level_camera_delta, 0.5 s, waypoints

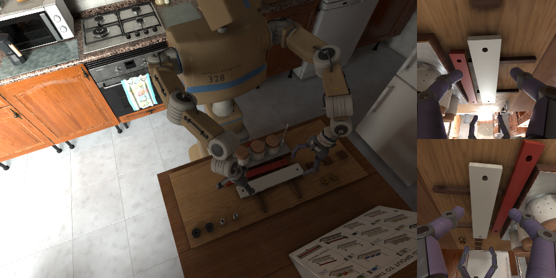R 92 860 386, 37 91 16, -39 0 92, 64, tips 0 -41 146, 0 40 147. L 316 874 463, -40 91 -14, 34 0 -94, 69, tips 0 43 146, 0 -43 146. Base. Camera 963, -6 82 57, 100 7 0

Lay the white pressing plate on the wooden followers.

R504515493500505498499t500500500i500500500 L500500500500500500499t500500500i500500500 B500500500
